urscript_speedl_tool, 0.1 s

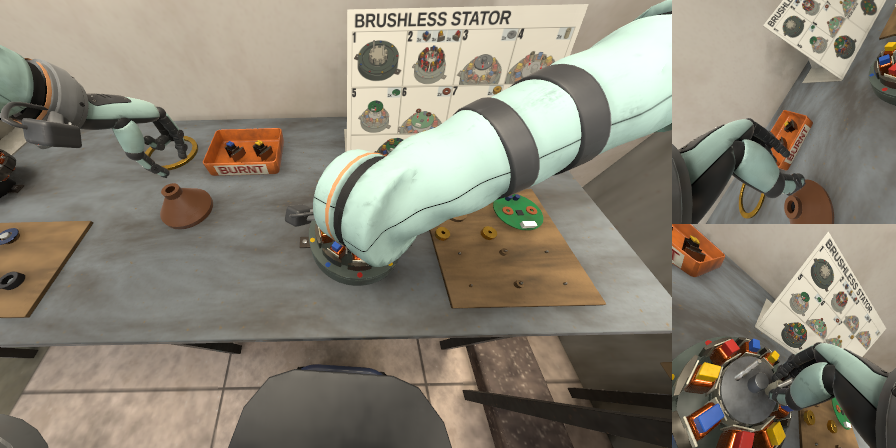R 55 309 210, 4 100 5, 35 -6 93, 6, tips 13 31 105, 21 50 105, 5 49 105. L -252 231 266, 0 100 0, -32 0 -95, 16, tips 13 -19 104, 13 -59 105, 6 -36 62. Base. Head 3 41. Camera 1232, -1 84 54, 100 1 0

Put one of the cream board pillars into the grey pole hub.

speedl(in_tool([-0.003, 0.003, -0.004, 0.00, -0.01, 0.02]), a=5) # right
rq_move(231) # right
set_thumb([-0.001, -0.009, 0.001]) # right
set_index([0.000, 0.000, 0.000]) # right
set_middle([0.000, 0.000, 0.000]) # right
speedl(in_tool([0.000, 0.000, 0.000, 0.00, 0.00, 0.00]), a=5) # left
rq_move(204) # left
set_thumb([0.000, 0.000, 0.000]) # left
set_index([0.000, 0.000, 0.000]) # left
set_middle([0.000, 0.000, 0.000]) # left
set_base([0.000, 0.000, 0.00])
set_head([0.00, 0.00])
